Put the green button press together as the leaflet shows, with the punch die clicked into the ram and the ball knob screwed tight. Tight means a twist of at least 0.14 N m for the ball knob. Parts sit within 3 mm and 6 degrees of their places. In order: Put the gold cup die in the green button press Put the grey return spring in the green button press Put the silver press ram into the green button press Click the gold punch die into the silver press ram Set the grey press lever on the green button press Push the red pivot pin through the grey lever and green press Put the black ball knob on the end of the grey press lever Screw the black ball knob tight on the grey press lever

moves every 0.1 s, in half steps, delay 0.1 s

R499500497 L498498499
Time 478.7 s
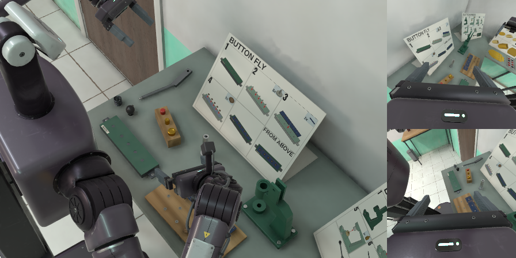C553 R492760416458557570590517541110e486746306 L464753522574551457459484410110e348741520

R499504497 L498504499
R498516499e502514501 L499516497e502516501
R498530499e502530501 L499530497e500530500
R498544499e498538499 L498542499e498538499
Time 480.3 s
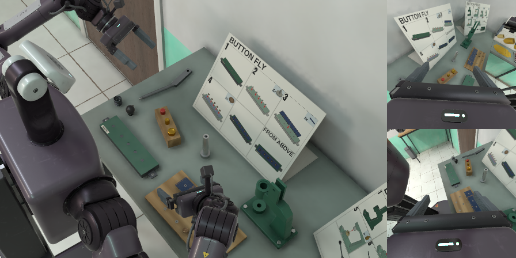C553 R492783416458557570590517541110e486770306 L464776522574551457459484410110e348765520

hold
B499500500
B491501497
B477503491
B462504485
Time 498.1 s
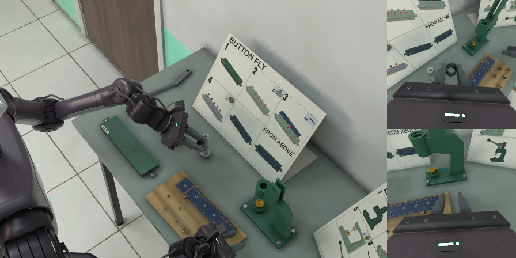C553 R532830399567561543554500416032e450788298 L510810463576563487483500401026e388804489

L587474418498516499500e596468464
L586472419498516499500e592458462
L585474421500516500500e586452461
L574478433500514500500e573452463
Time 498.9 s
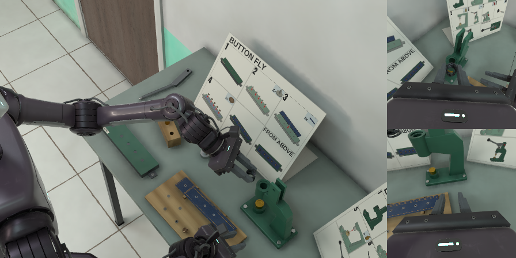C553 R532830399567561543554500416032e450788298 L541802434572564472464500407026e422788474

hold
L499498502
hold
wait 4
R497496501 L494498503
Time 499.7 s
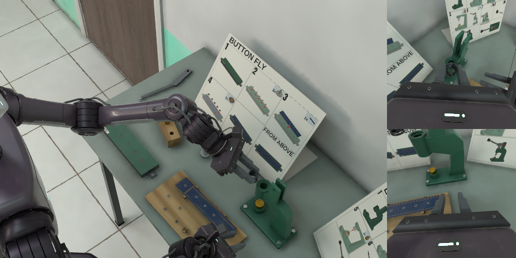C553 R532830399567561543554500416032e450788298 L543802433572563472463500407026e423787473

hold
hold
R497498501
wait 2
L504498497
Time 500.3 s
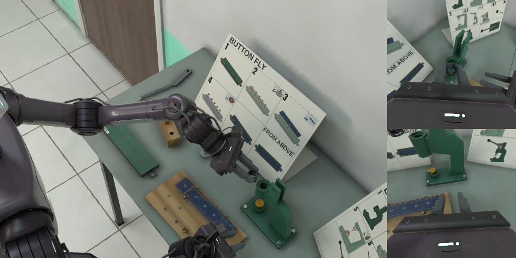C553 R532830399567561543554500416032e450788298 L542802434572563472463500407026e423787473

L512500495
L524504490
L530508487
L525508489
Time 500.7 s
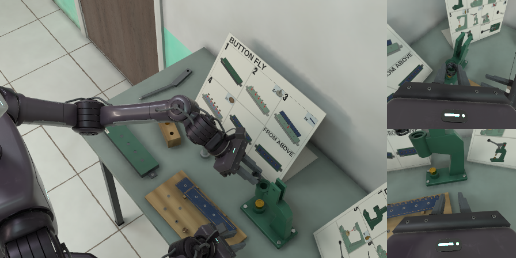C553 R532830399567561543554500416032e450788298 L545802432572563471463500407026e425785472

L515508494
L506506497
L500506500
L497506501
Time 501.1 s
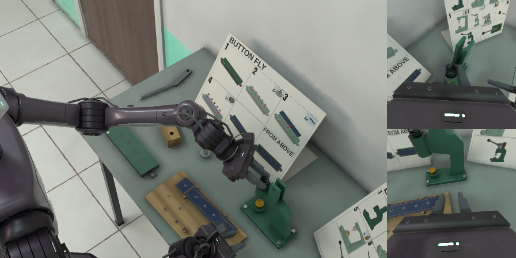C553 R532830399567561543554500416032e450788298 L550804430572563471463500407026e428782470

hold
hold
L495500502500500500515
L495500502500500500507
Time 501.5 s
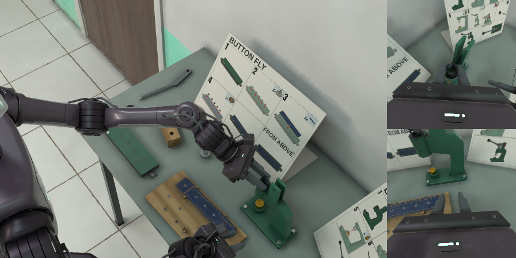C553 R532830399567561543554500416032e450788298 L550805430572563471463500407026e428782470

hold
hold
hold
L497498501
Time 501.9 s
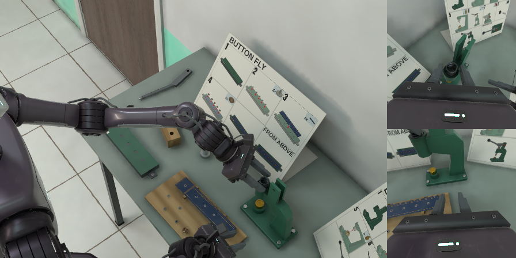C553 R532830399567561543554500416032e450788298 L550805430572563471463500407037e428783470

hold
hold
L495494502
L492492502
L483486506
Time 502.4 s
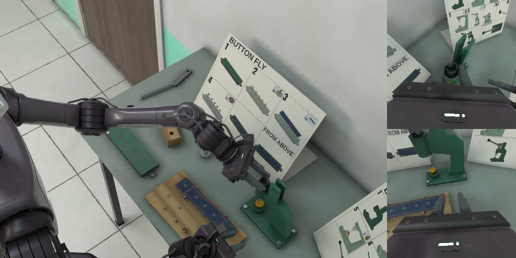C553 R532830399567561543554500416032e450788298 L550805430572563471463500407033e428783470

L471476511
L462466515
L459466516e488512509
L466472511e491510504
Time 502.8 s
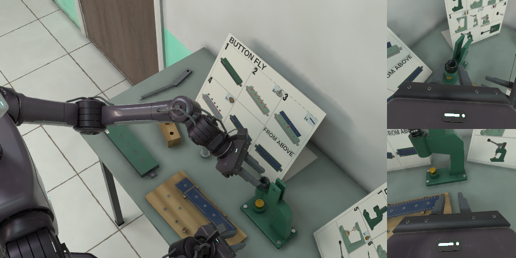C553 R532830399567561543554500416032e450788298 L545801433572563472463500407033e425785473

L480482507
L491492504
hold
L497496501
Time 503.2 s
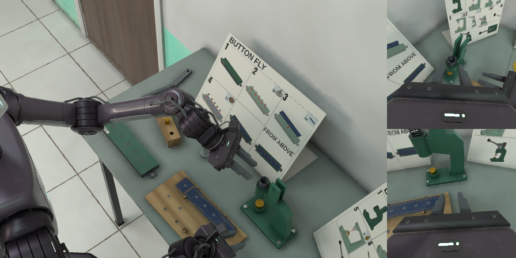C553 R532830399567561543554500416032e450788298 L540797434572563471463500407033e423787474

hold
hold
hold
R493498512500498500500 L497488501499498497500
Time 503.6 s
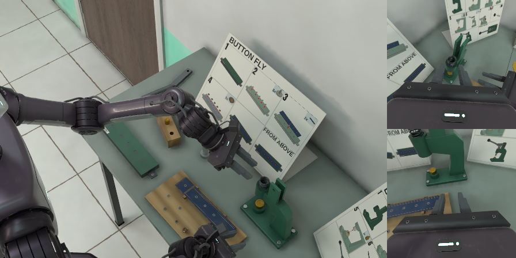C553 R532830399567561543554500416032e450788298 L540796434572563471463500407033e423787474

R487496527501494498511 L497474501498496495500
R483494548501488498500 L499454502498492492500
R477492567501484498500 L501438503496488486500
R469490586504480497500 L501436503496488486500
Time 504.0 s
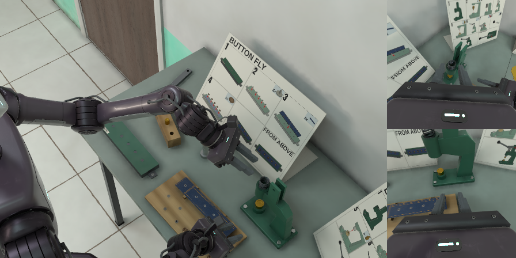C553 R529829407564560548560500420032e451790301 L541789434577559474468500405033e423787474

R463490596504478497500 L498444503497488489500e501500498
R463488600504476497500 L499458502499492490500e502500497
R463488600504476497500 L497476501498496495500
R463490600504476497500e517530569 L497488501
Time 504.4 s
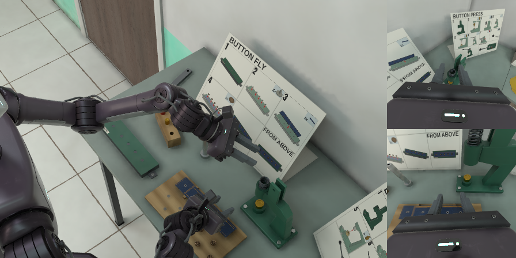C553 R522827428556557560572501431043e455798312 L541779435583552479475501403033e423787474

R463490600504474497500e518528571 L497492501499500497500
R463488600504474497500e519520572 L497496501
R462488598502476497500e519514572
R462490598504478497500
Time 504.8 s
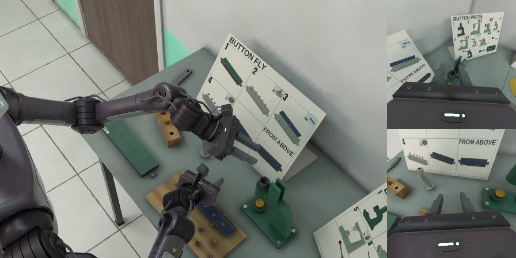C553 R515825451545555570584501446043e459803326 L541778435583551479475500403033e423787475

R465490593504478497500
R469490577504480497500
R476492560501484498500
R483494539501490498500
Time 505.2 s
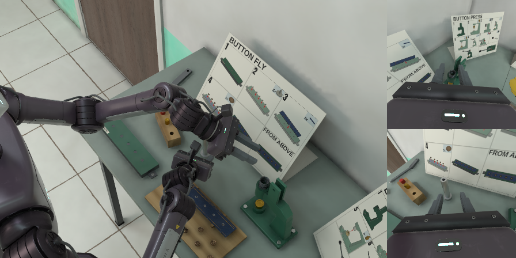C553 R508824469534553578591500459043e463804341 L541778435583551479475500403033e423787475

R488496521
R492498510502498501500
R495498504
hold
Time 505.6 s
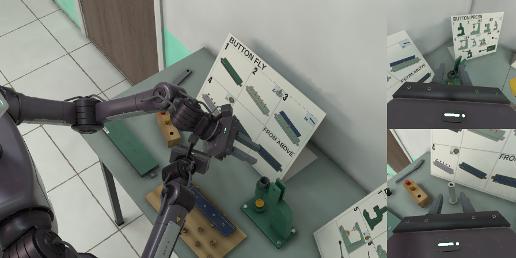C553 R506823474532552579593500463043e464804345 L541778435583551479475500403033e423787475

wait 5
R498500499
hold
hold
R498498499
hold
R502502505
R504508514
